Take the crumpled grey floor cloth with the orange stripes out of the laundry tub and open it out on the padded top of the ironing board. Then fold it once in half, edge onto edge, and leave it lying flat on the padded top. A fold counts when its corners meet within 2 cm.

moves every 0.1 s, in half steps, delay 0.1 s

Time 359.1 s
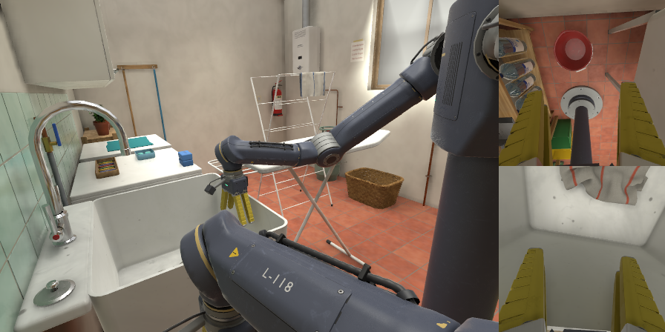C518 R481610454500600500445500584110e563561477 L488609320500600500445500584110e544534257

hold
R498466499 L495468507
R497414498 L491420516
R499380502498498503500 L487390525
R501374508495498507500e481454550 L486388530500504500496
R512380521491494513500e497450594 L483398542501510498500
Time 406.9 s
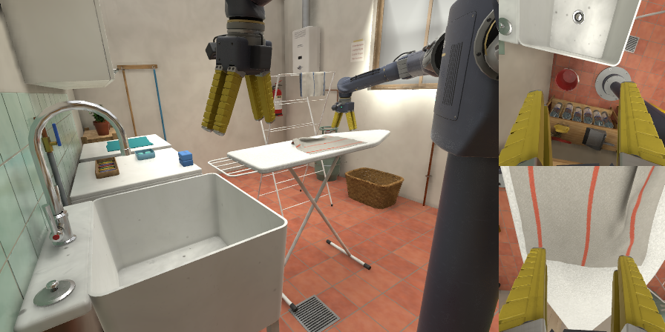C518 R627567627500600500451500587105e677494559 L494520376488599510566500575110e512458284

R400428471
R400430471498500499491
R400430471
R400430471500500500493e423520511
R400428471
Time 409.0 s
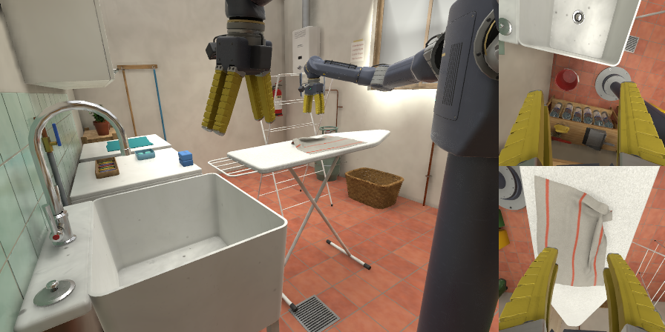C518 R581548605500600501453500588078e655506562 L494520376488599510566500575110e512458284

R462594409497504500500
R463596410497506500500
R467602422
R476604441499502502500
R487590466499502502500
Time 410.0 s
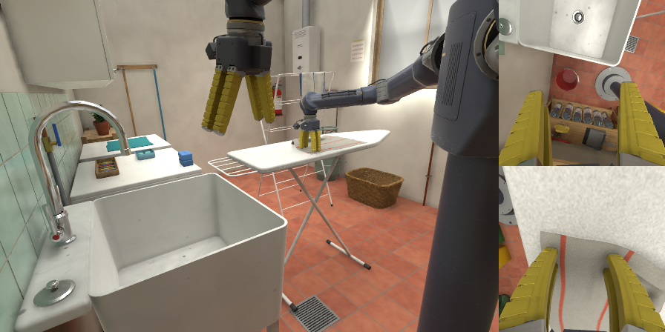C518 R572585577500600500454500589078e657518559 L494520376488599510566500575110e512458284

R511508481
hold
hold
hold
R498458506498498499496
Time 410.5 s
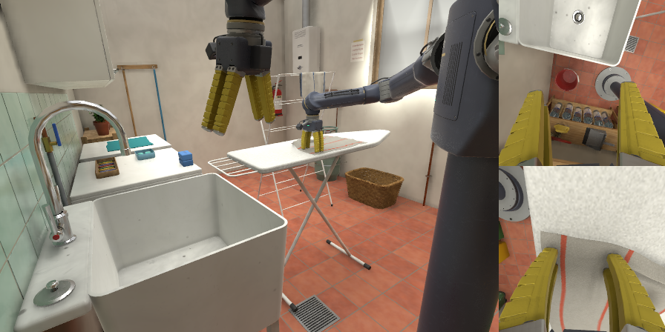C518 R574585575500600500451500587078e658517559 L494520376488599510566500575110e512458284

R492412521498498499490
R478398558500496500500
R467418587500494500460
R459432606501494498461
R457434609501492498460
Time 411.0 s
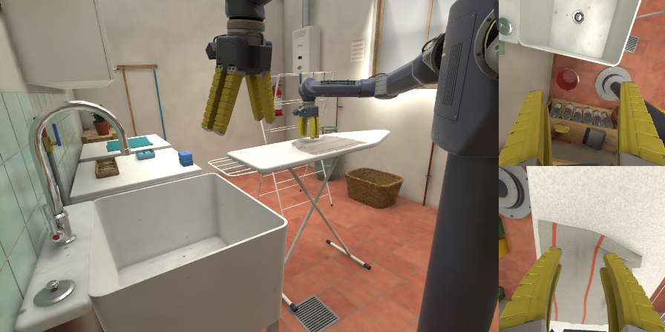C518 R569566589499600499448500585057e648513561 L494520376488599510566500575110e512458285

R455436608501492498460
R459440603503494500472
R474460565503496500500
R491484523
hold
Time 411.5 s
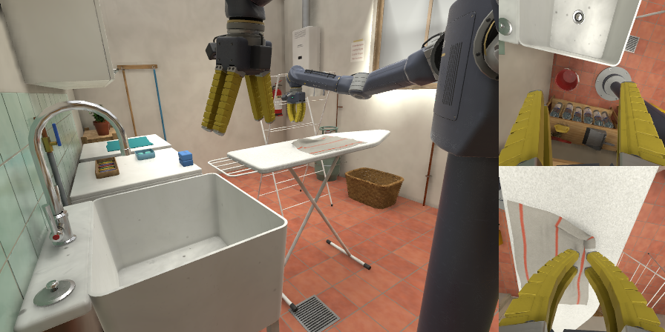C518 R560552611500600498443502582011e626510560 L494520376488599510566500575110e512458285

hold
hold
hold
R494554518502484501500
R490608535502470501497
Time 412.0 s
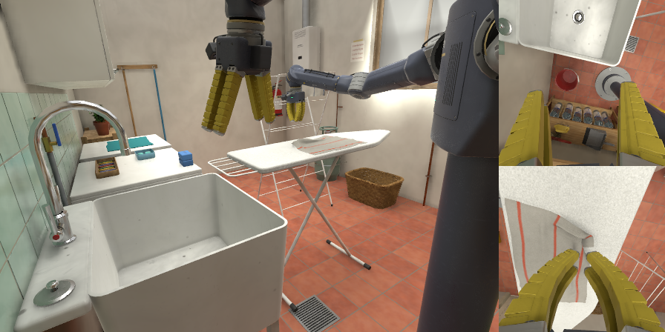C518 R560553612500600500442500582011e625512559 L494520376488599510566500575110e512458285

R487634535502468501500
R490626527504476501500
R497604515504486501500
R497574508503490500500
R488538504503472500500
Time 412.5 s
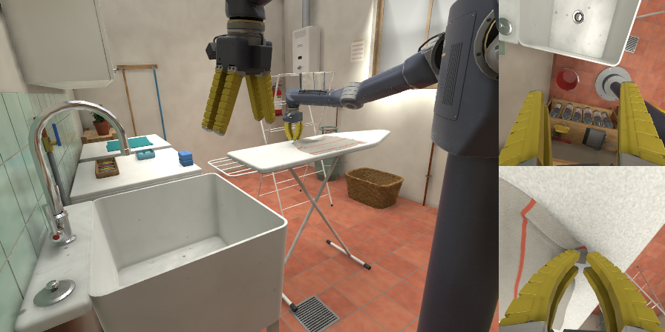C518 R558584619500600499426500567009e614522554 L494520376488599510566500575110e512458285

R473512503502450501500
R469506502502440501500
R467504501503436500500
R467504498503436500500
R468502497503436500500
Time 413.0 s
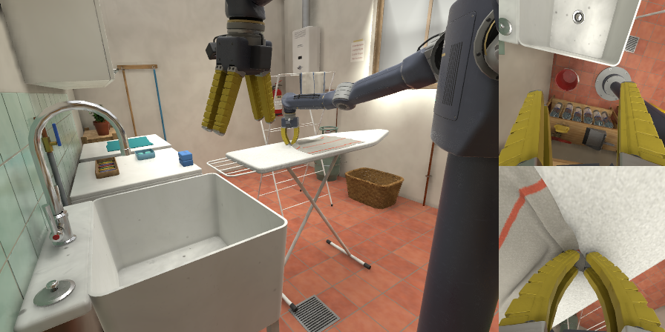C518 R551586619500600500403500525009e602519551 L494520376488599510566500575110e512458285

R469502495503436502500
R469502492503436502500
R469502492504438501500
R470502491503442500500
R482502494502464501500
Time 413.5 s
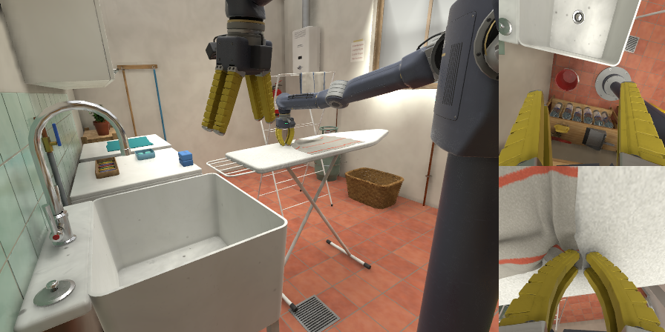C518 R543586617499600502406500467009e595517548 L494520376488599510566500575110e512458284

R494502498502486501500
hold
hold
R504464501502508501500
R508428499503514502500
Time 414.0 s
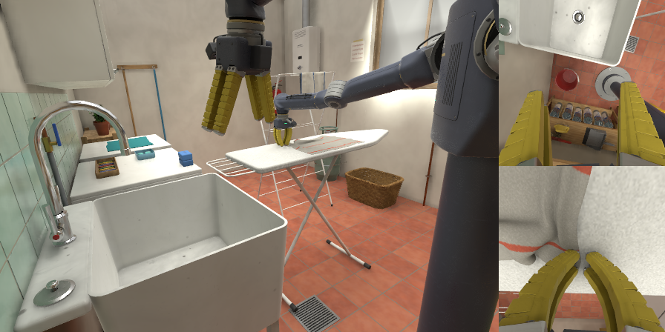C518 R541586617499600503410500457009e598518549 L494520376488599510566500575110e512458284

R522412496502524504513
R539420491499544502500e577490533
R555426488497564500527
R566430483494574501500
R568432484494578501540
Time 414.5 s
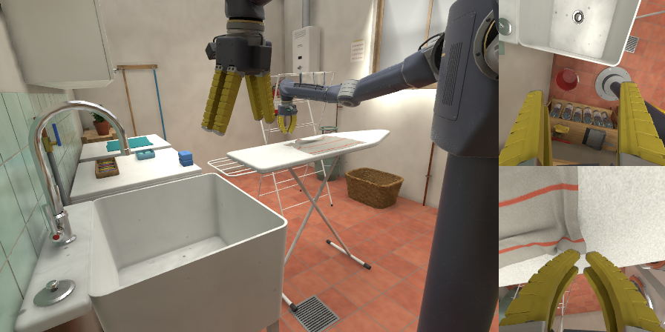C518 R551565614498600506400499494013e620516557 L494520376488599511566500575110e512458284

R569432485494580501500
R569432483494580501531
R569430483494580501500
R568432484494580501518
R568432484493580503500
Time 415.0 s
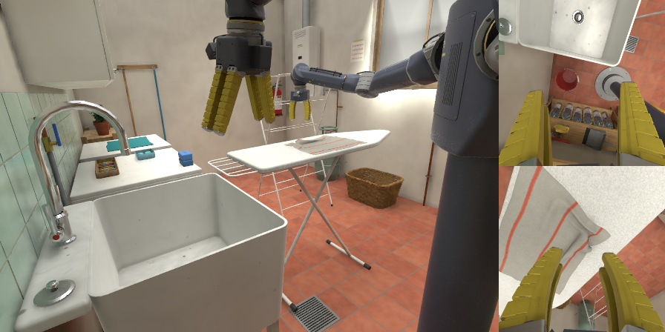C518 R568547610500600504422497562068e641506562 L494520376488599510566500575110e512458284

R559442486494568501500
R533468492496538499500
hold
R500500500
hold
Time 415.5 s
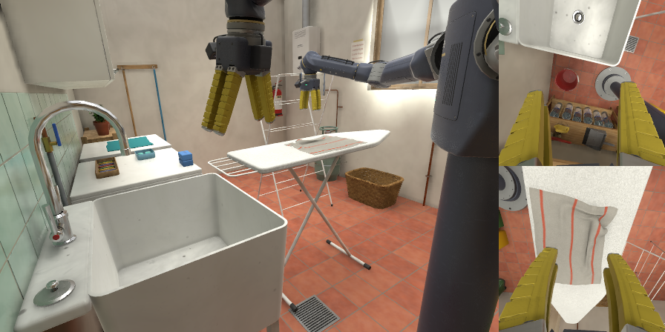C518 R578537607500600501451499587078e649500563 L494520376488599510566500575110e512458284

hold
R488526514500532503500
R477550525501564506500
R472562529501574508500
R472562529501576508500
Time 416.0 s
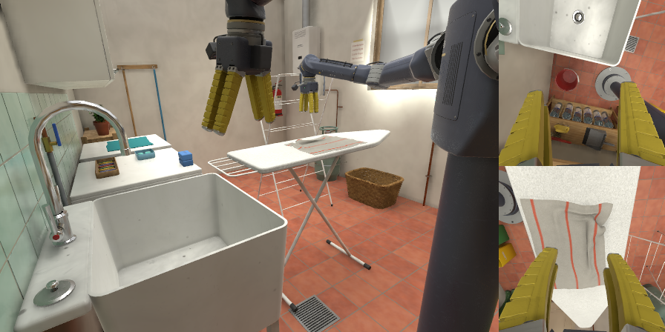C518 R575544611497600501479498598078e646503563 L494520376488599510566500575110e512458284

R474562530503576507500
R471562531503576507503
R472560529504576508500
R472560529504576508500
R472562529504576508500
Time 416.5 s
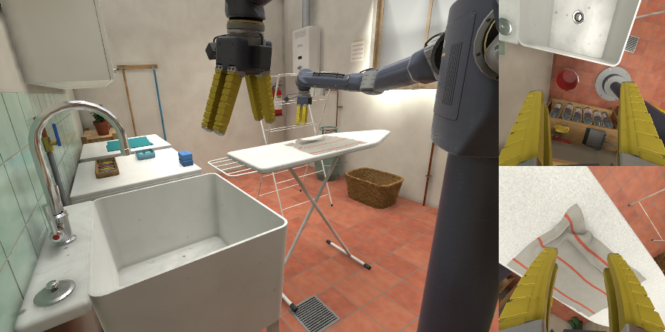C518 R568559618494600505541498591078e639508562 L494520376488599510566500575110e512458284

R472564529504572508500
R477574525503562507500
R482582519502548504500
R490578510503526502500
R498562503503508502509
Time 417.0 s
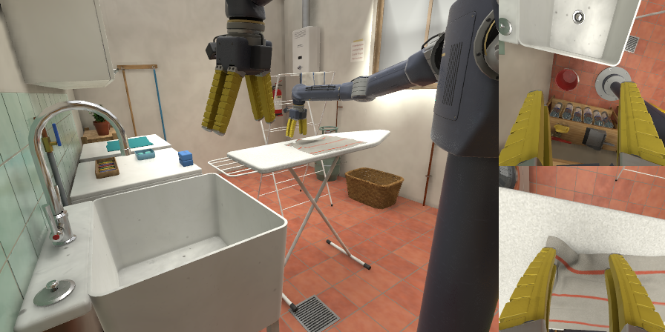C518 R561580625494599511587500550082e627517558 L494520376488599510566500575110e512458284

R502536501
hold
hold
R500506500500500500509
R493506500501496498500
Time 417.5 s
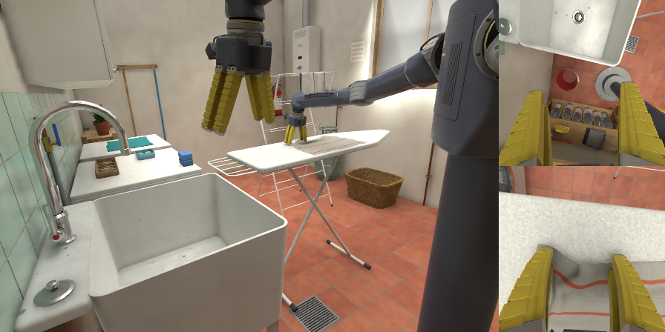C518 R561585625493599512587500549094e626519558 L494520376488599510566500575110e512458284

R484504501501490498511
R482504502501488498500
R483504503501488498500
R483502503501488498500
R483504503501490498500
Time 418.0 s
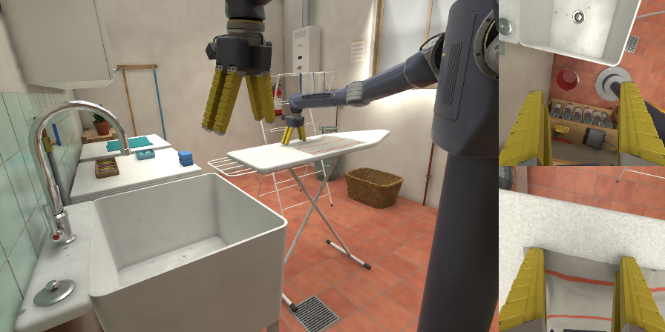C518 R558586626493599511582499557110e620519557 L494520376488599510566500575110e512458284

R487504501
hold
hold
hold
R501454496501492498500
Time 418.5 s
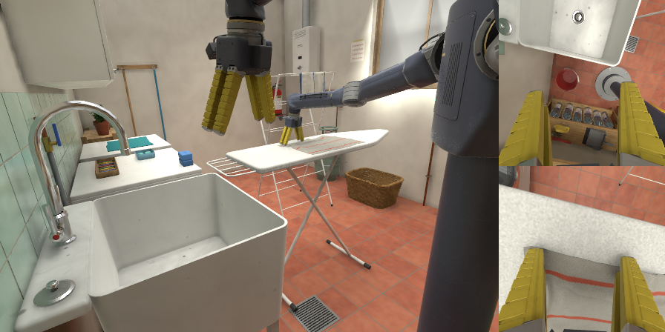C518 R556586626493599511581499559110e618519556 L494520376488599510566500575110e512458284

R505408489501482498493
R514398480501462496500
R518416468497442493487
R519426460496432492500
R524428456496426492492e545468512
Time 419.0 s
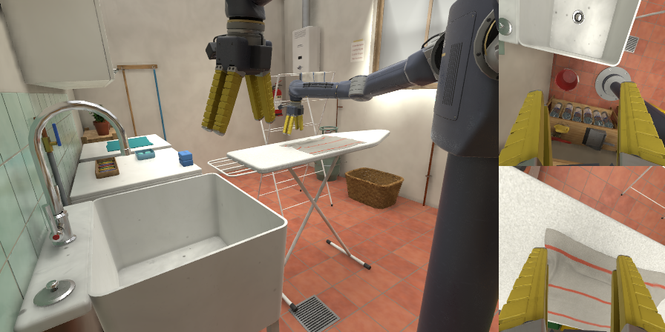C518 R558566621493599509557497582098e630511560 L494520376488599510566500575110e512458284

R524432456496424492500
R524432456496424492492
R521432456496424492500
R524432456494424491492
R522432455494424491500
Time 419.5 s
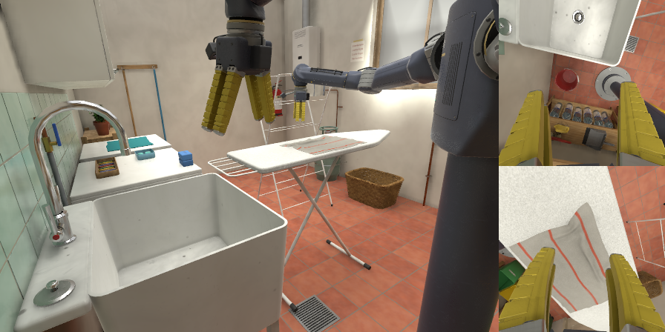C518 R564548609495600503490496599083e639504562 L494520376488599510566500575110e512458284

R522436459496430492500
R513460475497456493500
R506486492498482496500
hold
hold
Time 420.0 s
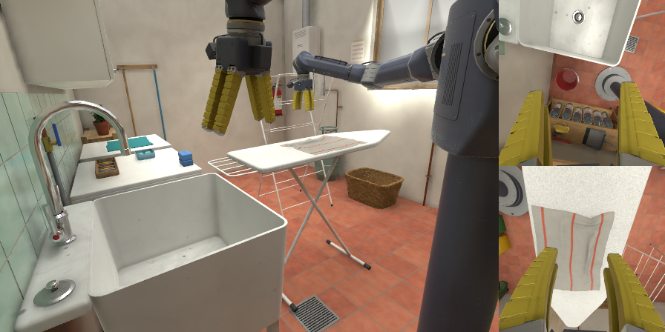C518 R568537602500600500451500587079e641501563 L494520376488599510566500575110e512458284

R478542517
R457584533
R448606539
R452602540
R452602540502502501500
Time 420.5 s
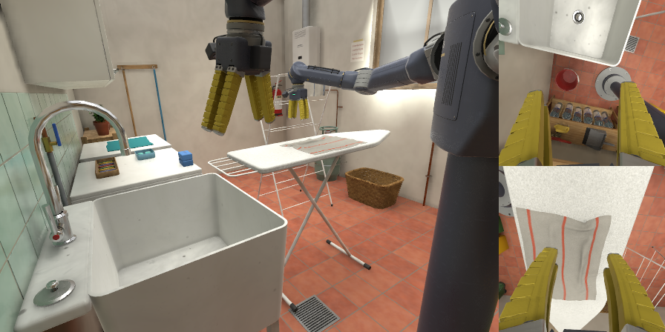C518 R560554609500600499451501587079e627510560 L494520376488599510566500575110e512458284

R451604538
R461606531
R473606520
R487586511
R497558505504500501476
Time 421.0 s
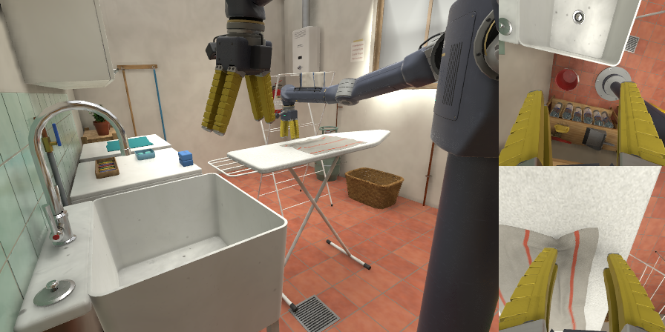C518 R550581616500600498452502587079e606518553 L494520376488599510566500575110e512458285

R500530503
R500512500503500500460
R506512492501500498460
R510512483502500501460
R513512478502500501460
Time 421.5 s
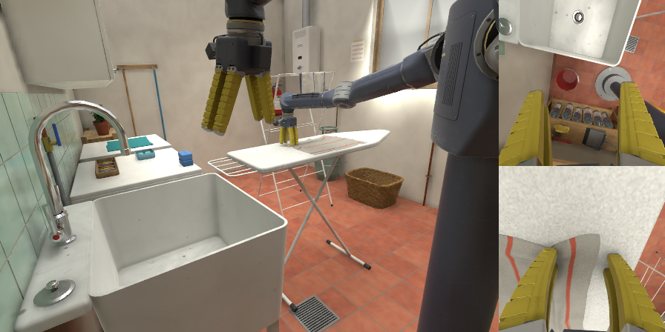C518 R550586616500600499452501588073e610521553 L494520376488599510566500575110e512458284

R513514478501500498460
R515514479501500498490
R516512482502500501490
R510512485500498500490
R505512493500498500490
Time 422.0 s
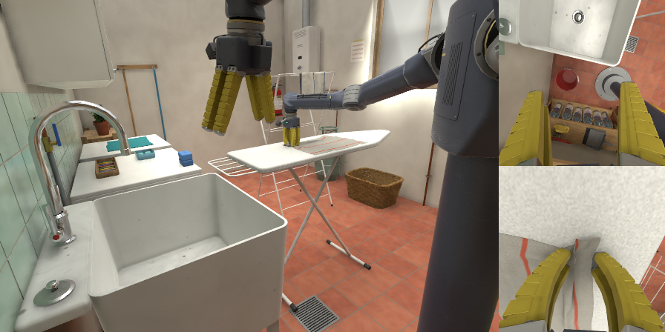C518 R553586611500600500452500588034e619523555 L494520376488599511566500575110e512458285

R501510498500500500490
R501508498500500500490
R501508498500500500490
R502506501500500500490
R504504501501500498490
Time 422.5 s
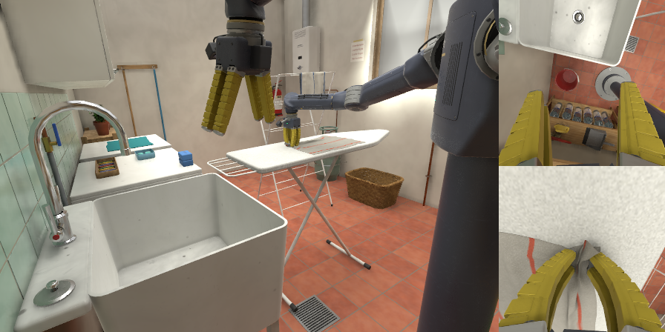C518 R553586610499600499452500588022e620523555 L494520376488599510566500575110e512458284

R501506498501500498490
R498508499500500500490
R500508500500500500490
R502506501500500500490
R500504500500500500490
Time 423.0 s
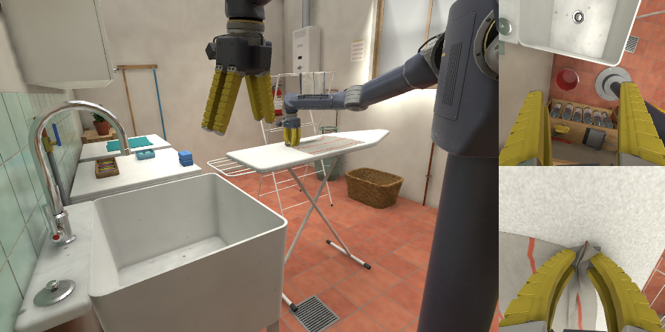C518 R554586610500600499452501588021e620523555 L494520376488599510566500575110e512458284

R500506500502500501490
R500504500502500501492
R502504501501500498493
R502504501501500498493
R500504500500500500493
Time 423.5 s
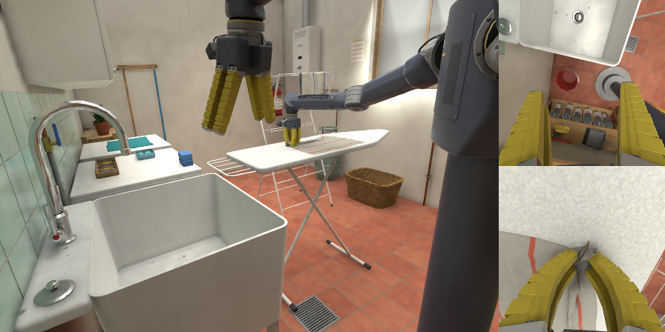C518 R554586610500600500452500588011e620524555 L494520376488599510566500575110e512458284

hold
R500502500500500500495
hold
hold
R501490498
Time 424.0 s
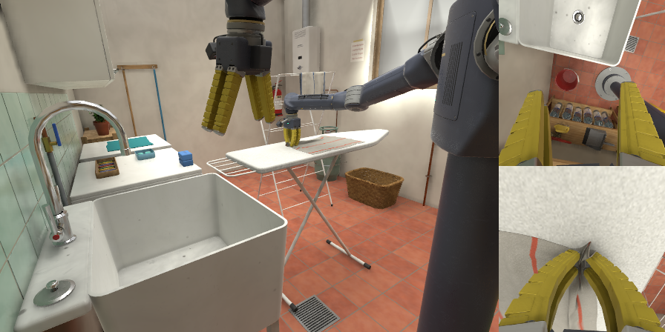C518 R554586610500600500452500588008e620524555 L494520376488599510566500575110e512458284

R502478497
R505470493
R505468489
R509462484
R515458476500500500500
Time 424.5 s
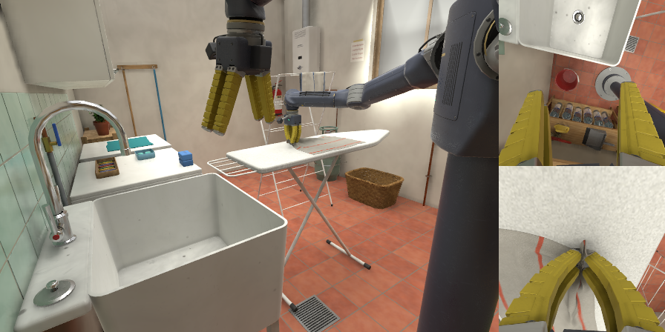C518 R555580608500600500452500588003e625521557 L494520376488599510566500575110e512458284

R521454471502500501500
R523452465503500502500
R523448460507500505500
R528448454510500507500
R530458450511500508500
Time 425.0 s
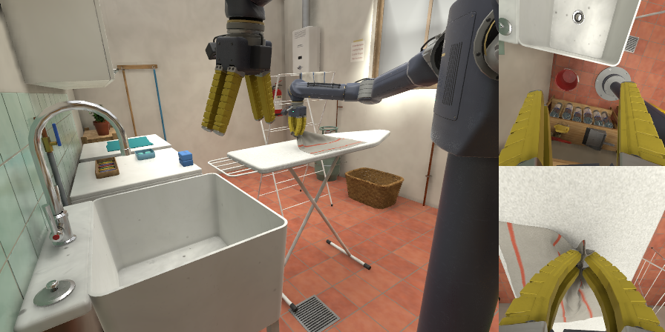C518 R560567599497600506452493587003e643515561 L494520376488599510566500575110e512458284

R532474449513500509500
R530500450516500509500
R530524450519500511500
R528544454521500512500
R526552457520498514500
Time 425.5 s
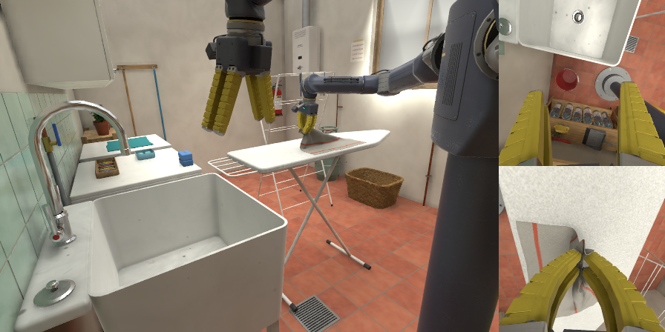C518 R569566585488597523453475585003e663508561 L494520376488599511566500575110e512458284

R521556463518498513500
R518554471516500512500
R513554478516500509500
R512550484516500509500
R505532489
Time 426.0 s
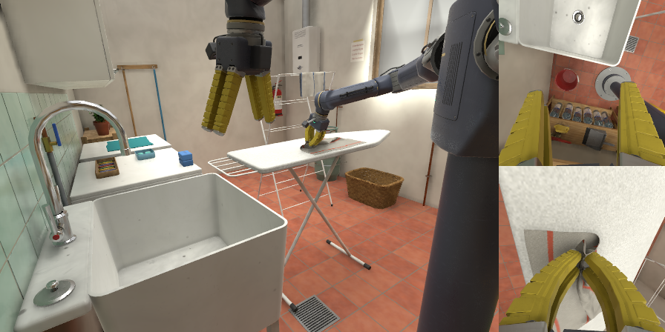C518 R574581577479590538456456579003e670508559 L494520376488599510566500575110e512458284

R502510497503500502500
hold
hold
hold
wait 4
R498500499500500500525
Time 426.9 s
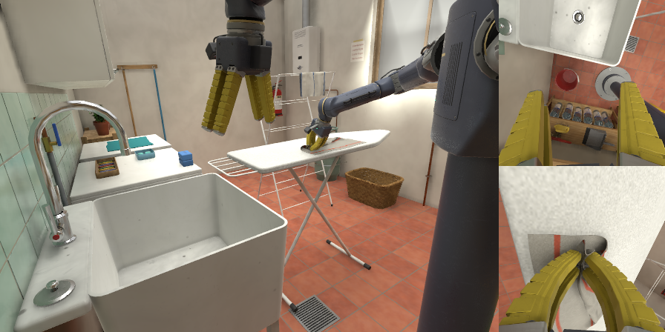C518 R574583576477588541457453577003e670508559 L494520376488599510566500575110e512458284

R500498500
R500498500
R500498500
hold
hold
